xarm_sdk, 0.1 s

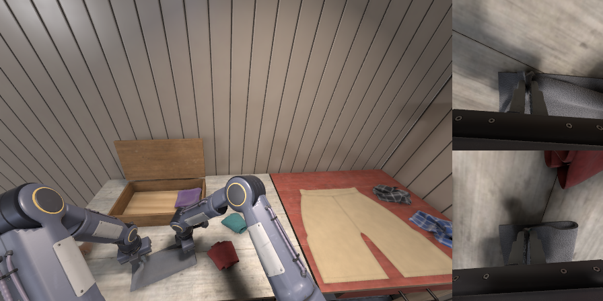R 407 140 26, 0 0 -100, -94 -33 0, 6. L 368 338 26, 0 0 -100, 34 -94 0, 7. Base. Camera 61 -5 796, 83 -6 -56, -8 -100 0
right.set_servo_cartesian([406.8, 140.4, 25.5, -180.0, 0.0, -70.5])
right.set_gripper_position(49)
left.set_servo_cartesian([367.7, 338.2, 25.6, 179.9, -0.1, 20.1])
left.set_gripper_position(53)
base.move(0.0, 0.0, 0.0)

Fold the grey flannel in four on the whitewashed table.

right.set_servo_cartesian([409.9, 143.1, 35.7, -180.0, 0.0, -70.5])
right.set_gripper_position(59)
left.set_servo_cartesian([368.8, 340.1, 34.6, 179.9, -0.1, 20.2])
left.set_gripper_position(36)
base.move(0.0, -0.1, 0.0)
